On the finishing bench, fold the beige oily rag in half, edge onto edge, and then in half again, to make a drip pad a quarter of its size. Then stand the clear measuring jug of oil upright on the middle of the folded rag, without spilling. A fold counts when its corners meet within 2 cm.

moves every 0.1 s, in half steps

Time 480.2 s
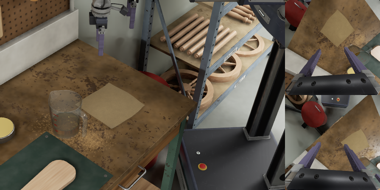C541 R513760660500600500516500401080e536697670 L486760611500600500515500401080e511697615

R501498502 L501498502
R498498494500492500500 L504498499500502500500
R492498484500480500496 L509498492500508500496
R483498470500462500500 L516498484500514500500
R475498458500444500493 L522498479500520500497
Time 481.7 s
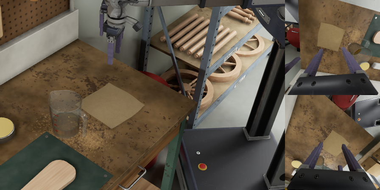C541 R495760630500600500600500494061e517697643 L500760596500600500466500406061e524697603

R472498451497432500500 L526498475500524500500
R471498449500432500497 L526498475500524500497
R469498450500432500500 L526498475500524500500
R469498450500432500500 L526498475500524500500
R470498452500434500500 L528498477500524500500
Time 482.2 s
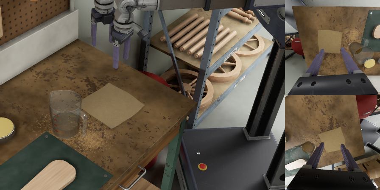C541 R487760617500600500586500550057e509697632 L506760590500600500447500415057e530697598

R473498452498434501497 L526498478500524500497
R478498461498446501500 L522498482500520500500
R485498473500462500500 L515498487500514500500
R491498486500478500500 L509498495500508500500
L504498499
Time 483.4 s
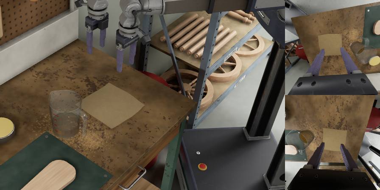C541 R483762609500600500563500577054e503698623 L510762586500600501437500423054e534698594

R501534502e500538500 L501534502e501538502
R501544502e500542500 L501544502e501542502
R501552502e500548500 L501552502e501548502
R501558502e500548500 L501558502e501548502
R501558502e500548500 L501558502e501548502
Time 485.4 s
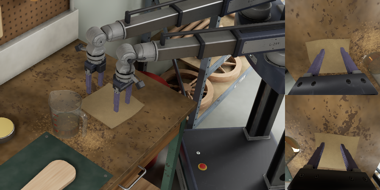C541 R483811610500600500564500577054e503747623 L510811586500600501437500423054e534747594

R501554502e500548500 L501554502e501548502
R501548502e500548500 L501548502e501548502
R501536502e500538500 L501536502e501538502
R503518500e500522500 L501518502e501522502
R503502500 L501502502
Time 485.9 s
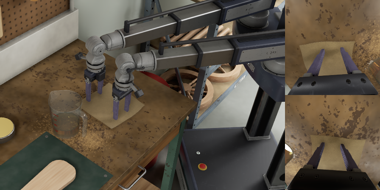C541 R483820609500600500564500577054e503757623 L510820586500600501437501423054e534757594

hold
hold
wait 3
R501500502 L501500502
R501502502 L501502502
R501502502 L501502502
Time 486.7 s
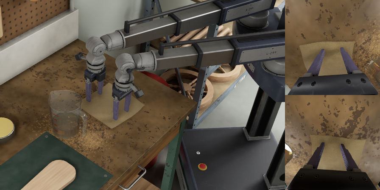C541 R483820609500600500564500577054e504757623 L510820586500600501437500423054e534757594

R501502502 L501502502
R501504502 L501504502
R501506502 L501506502
R501506502 L501506502
R501508502 L501508502
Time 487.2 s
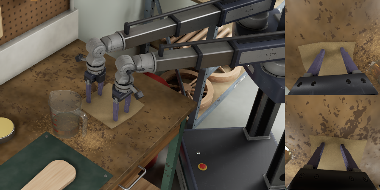C541 R483822609500600500564500577054e504759623 L510822586500600501437500423054e534759594

R501508502 L501508502
R501498502e500500500 L501498502e500500500
hold
hold
hold
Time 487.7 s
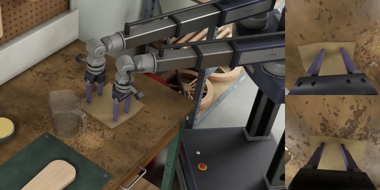C541 R483822610500600500564500577054e504760623 L510822586500600500437500423054e534760594

hold
R501498502 L503498503
R509498508 L509498508
R521498516 L521498516
R536498527 L536498527
R542498532 L544498534
R537498529 L537498529
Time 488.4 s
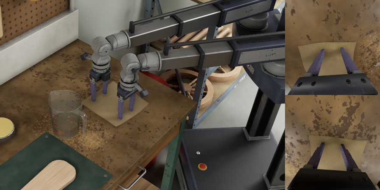C541 R488822614500600500564500577054e509760627 L516822590500600500437500423054e540760598

R525498521 L527498519
R512498511 L513498510
hold
L503498503
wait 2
R501494502 L501494502
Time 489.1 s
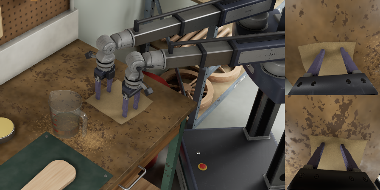C541 R491822616500600500564500577054e512760630 L519822593500600500437500423054e543760600

R501488502e500490500 L501488502e500490500
R501482502e500484500 L501482502e500484500
R501484502e500488500 L501484502e500488500
hold
hold
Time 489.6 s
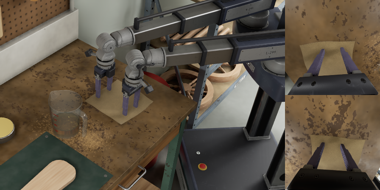C541 R491820616500600500564500577054e512757630 L519820593500600501437500423054e543757600

R501498502
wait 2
R487498490 L493498485
R472498476502500499500 L482498468502500499500
R453498459 L468498449
R445498452503502497500 L461498441503502497500
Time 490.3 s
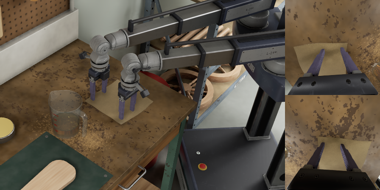C541 R485820611501600501564499577054e507757625 L515820586501600502437502423054e539757595

R451498460 L468498449
R467498473 L479498465
R485496489500500500500 L493496485500500500500
L499496496
hold
hold
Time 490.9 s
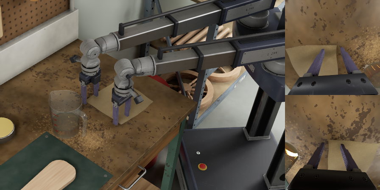C541 R479820606502600502564497577054e499757618 L511820579502600503436503423054e533757587

hold
R500498500 L500498500
R499498498
hold
R500496500 L500496500
hold
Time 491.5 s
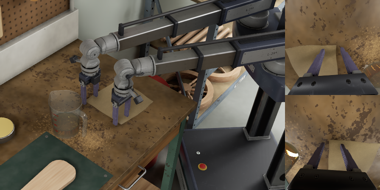C541 R479820605502600502564497577054e498757618 L510820579502600503436503423054e533757587

hold
hold
R501500502 L501500502
R501506502 L501506502
R501512502e499514498 L501512502e500514500
hold
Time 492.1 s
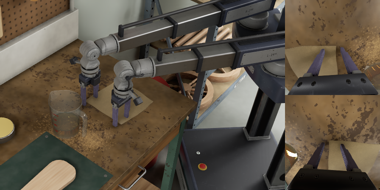C541 R479822605502600502564497577054e498759618 L510822579502600503436503423054e533759587

R501502502 L501502502
hold
hold
hold
hold
R501498502 L501498502
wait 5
L501498502
hold
hold
R501498502
hold
hold
hold
hold
L501500502
R501500502
hold
hold
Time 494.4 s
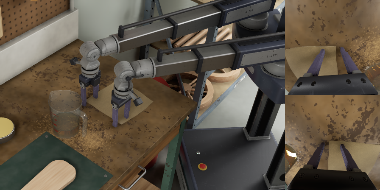C541 R479823605501600502564498577054e498760618 L510823579501600502436502423054e533760587

hold
R503500503502500499490 L504500505502500499490
R506500508502500499480 L506500508502500499480
R509500511 L509500511
R510500512502500499469 L512500514502500499469
R509500511 L514500517503500497500
R508500509502500499490 L513500515503500497465
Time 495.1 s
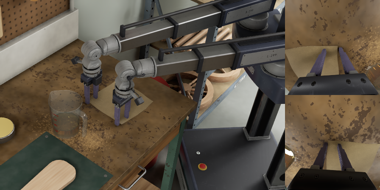C541 R480823607502600503564497577030e500760619 L512823581501600503436503423040e534760588

R508500509502500499490 L510500512
R506500511500500500490 L510500512502500499490
R506500511500500500490 L509500511500500500490
R503500510500500500490 L506500508500500500492
R502500509500500500491 L506500508500500500493
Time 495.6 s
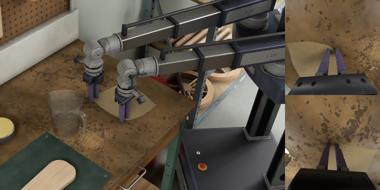C541 R482823609502600503564496577017e501760621 L514823583502600504436504423015e536760589

R499500506500500500491 L503500503500500500492
R498500504500500500493 L500500503
hold
hold
R498500501
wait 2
R497500500500500500514 L498500501500500500512
R496500498500500500530 L497500500498500501528
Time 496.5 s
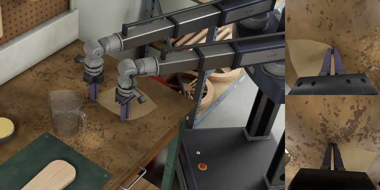C541 R482823609503600503564496577006e501760621 L514823583502600504436504423008e536760590

R492500494498500501500 L493500495
R488500489498500501540 L488500489498500501540
R486500486498500501540 L484500484498500501540
R484500484498500501534 L485500482498500501540
R487500487 L486500483497500500540
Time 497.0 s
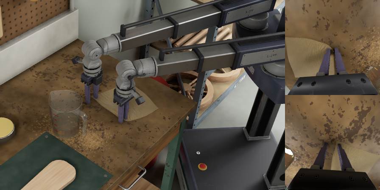C541 R480823607502600502564498577038e499760619 L512823581502600503436504423019e534760588

R490500491 L488500486497500500535
R493500495
hold
hold
hold
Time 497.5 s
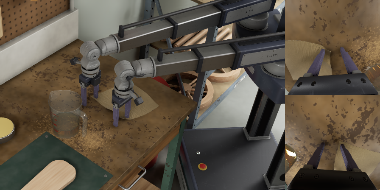C541 R479823605502600502564498577054e498760618 L511823580502600502436503423053e533760587

hold
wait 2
R499496498 L497496497
R499490498e502490499 L497488497e499490496
R500482500e502484499 L497482497e500484497
R503482503e502486499 L501482502e500486500
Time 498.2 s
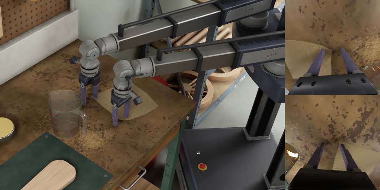C541 R478821605502600502564498577054e498758618 L510821579502600502436503423054e533758587

hold
R501496502
hold
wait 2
R508496509500508500500 L501496507500508500500
R516498516501516502500 L500498513500516500500
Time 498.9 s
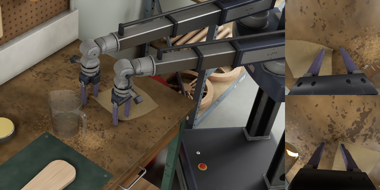C541 R479820605502600502565498576054e499758618 L510820579502600502435503424054e533758587

R523496525501526502500 L502496522500526500500
R527496529500530500500 L504496523500530503500
R523496528500528500500 L502496522500528503500
R518498519500518500500 L503498516500520500500
R509498508500508500500 L502498509
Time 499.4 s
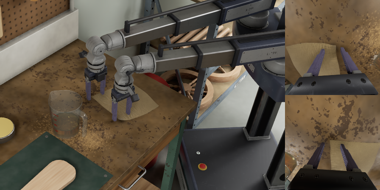C541 R484820611501600502580498561054e504758624 L511820584502600502420502439054e533758591

hold
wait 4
R501498502 L501498502
R501500502 L501500502
R501504502 L501504502
R501506502 L501506502
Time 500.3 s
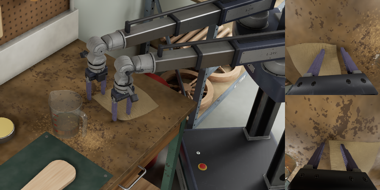C541 R484821611502600502580498560054e504758624 L511821584502600502420503440054e533758591

R501506502 L501506502
R501506502 L501506502
R501506502 L501506502
R501506502 L500506500
R501498502e500500500 L501498502e500500500
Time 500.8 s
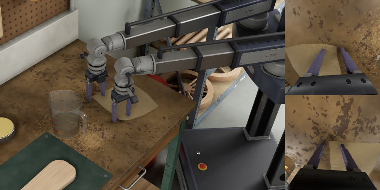C541 R485823611501600501580498560054e504760624 L511823584502600502420502440054e533760591

hold
hold
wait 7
R500500500
L501500502
hold
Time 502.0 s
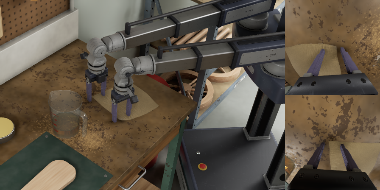C541 R485823611502600502580498560054e504760624 L511823584502600502420502440054e533760591

hold
hold
hold
R500502500 L501502502
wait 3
R501502502500500500490 L504502505500500500490
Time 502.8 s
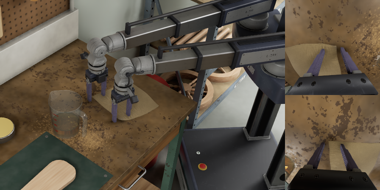C541 R485823611502600502580498560054e504760624 L511823584502600502420502440054e533760591

R507502505500500500480 L508502506500500500479
R509502508 L510502509502500499500
R508502506500500500473 L513502510502500499469
R504502505500500500500 L516502513
R504502505500500500490 L513502510502500499471
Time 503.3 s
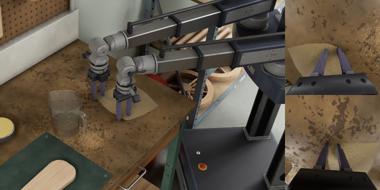C541 R487823613502600502580497560026e506760625 L513823586502600502420503440030e535760592

R508502506500500500490 L509502508
R509502508502500499490 L505502503500500500490
R508502509500500500490 L505502503500500500492
R505502506500500500490 L505502503500500500492
R504502505500500500492 L505502503498500501493
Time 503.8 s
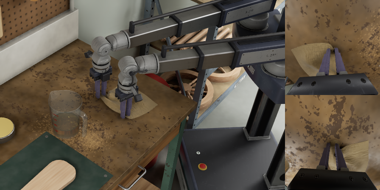C541 R489823614502600502580497560016e508760626 L515823587503600503420504440015e536760593

R501502504500500500492 L504502502497500500493
R500502503500500500492 L503502500499500498494
hold
hold
L497502497498500501500
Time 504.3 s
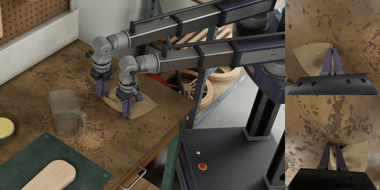C541 R490823615502600502580497560015e508760627 L516823588504600503420505440005e537760594

hold
hold
R496502501497500505500 L497502497495500507500
R496502501492500512500 L497502497490500513500
R495502504487502519500 L499502496485500520500
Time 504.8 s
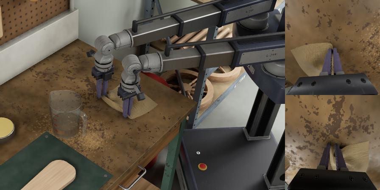C541 R490822615498600498580503560015e510760628 L516822588498600499420498440005e539760596

R495498504482502525500 L499498496481500524500
R497494505480502529500 L499494496479500528495
R495490507479500531500 L500490497477500529500
R495482507479502531500 L502482496477500529500
R494476508480502529494 L503476497477500529500
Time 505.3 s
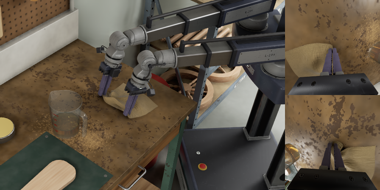C541 R490820615475595481576531557008e524761639 L516820588475595482424469443002e554761605

R496470508480502529500 L506470498476500528500
R499466506482500528500 L506466501479500525500
R503470503485500523500 L504470502484500521500
R501478502490500513494 L501478502489500515500
R500488500495500507500
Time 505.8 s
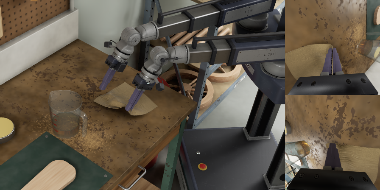C541 R489814616459586470569551551000e536760648 L516815587459586470431449448002e566760612

hold
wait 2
R501498502
R501496502 L501496502
R501486502e498488501 L501486502e500488500
R501476502e500478500 L501476502e500478500
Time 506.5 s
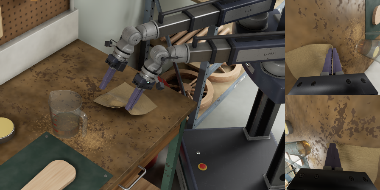C541 R489813616458586470569551551000e536760648 L516813588459586470431449448002e566760613

R501474502e500476500 L501474502e500476500
R500484500e500486500 L500482500e500486500
R500494500
L500498500
hold
hold
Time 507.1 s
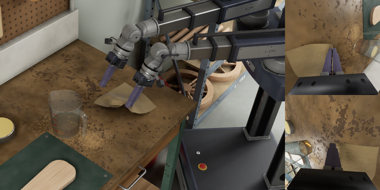C541 R489811616459586470569551552000e536757648 L516811587459586470431449448002e566757613

R500504497505496496514 L503502500502498499500
R501512492511492491517 L504506499505496496500
R499522483518488485500 L503510497508494491500
R498524478525484480528 L503514495511492488500
R496524477526482478500 L503514495513490487500
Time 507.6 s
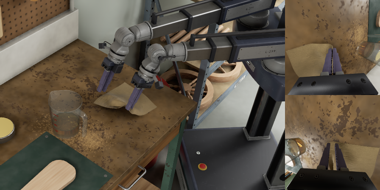C541 R489815612471593479568536564020e529757641 L517813587466590473431457442002e563757611

R498522478526482475524 L506514495513490487500
R501518479525480474500 L506512495511490485500
R499514477524480475517 L506512495511490485500
R499508477521480475500 L505510496510492487500
R499504480519482476506 L505508496511492488500
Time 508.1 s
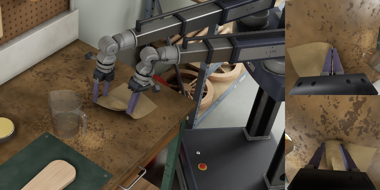C541 R488819607494600496561507579054e514757625 L518817585479596480431471434002e556757606

R498500486515486480500 L505504496508492491500
R499498490510492487500 L503502497505494493500
R502496496505496493500
hold
hold
hold
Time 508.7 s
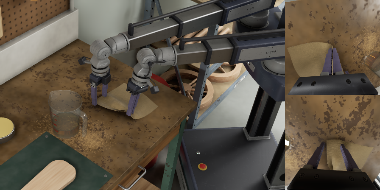C541 R488819605502600502556497583054e507757618 L518818585483597482432475430002e553757603

hold
hold
L503498503
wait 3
R501496489
R501496476
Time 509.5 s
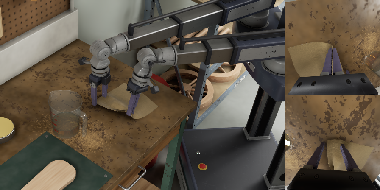C541 R488819603502600502556498583054e507757617 L519818585483597482432476430002e553757603

R502496477
hold
hold
hold
R501500502 L501500502
R501510502e500512500 L501510502e500512500
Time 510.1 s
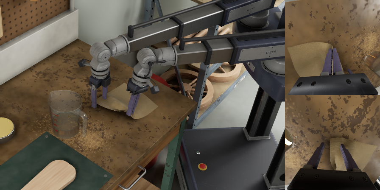C541 R488820601502600502556498583054e507757615 L519818585483597482432475430002e553757603

R501518502e500520500 L501518502e499520498
R501516502e500520500 L501518502e499520498
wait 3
L500498500
hold
R500498500
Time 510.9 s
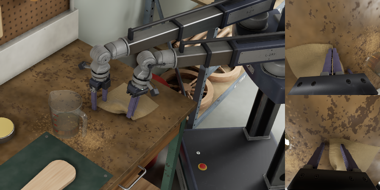C541 R488823601502600502556498583054e507760615 L519821585483597482432475430002e553760603

R500500500 L501500502
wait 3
L498500501
R501500502500500500492
R502500506
R505500509500500500485
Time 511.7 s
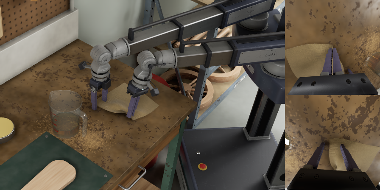C541 R488823601501600502556498583054e508760615 L519821585483597482432475430002e553760603

R506500511
R507500512502500499481
R507500512
R509500514500500497476
R506500511
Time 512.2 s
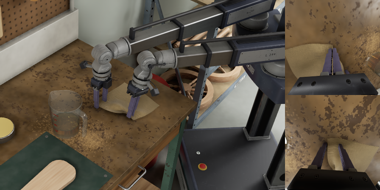C541 R490823603501600502556497583036e509760616 L519821585483597482432475430002e553760604

R502500506500500500490 L499500498
R501500504
R501500504498500501492
R501500504 L498500501
R501500504498500501497
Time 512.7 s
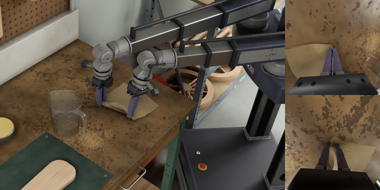C541 R491823604502600503556497583021e509760617 L519821585483597482432475430002e553760603

R501500504500500500500
R501500504
hold
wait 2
R498500501500500500500
hold
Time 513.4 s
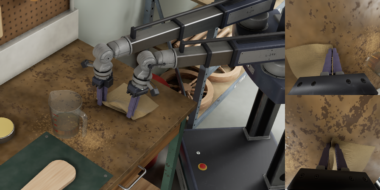C541 R491823604502600503556497583018e509760617 L519821585483597482432475430002e553760603

hold
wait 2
R500500503498500501493
R501500504497500500491
R502500506497500500491
R505500509
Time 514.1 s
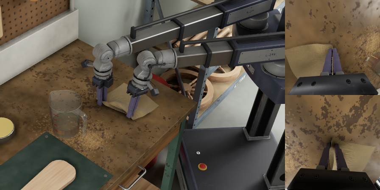C541 R491823605502600502556497583017e510760618 L519821585483597482432475430002e553760603

R505500509500500500500
R501500504500500500494
R500500503
hold
hold
hold
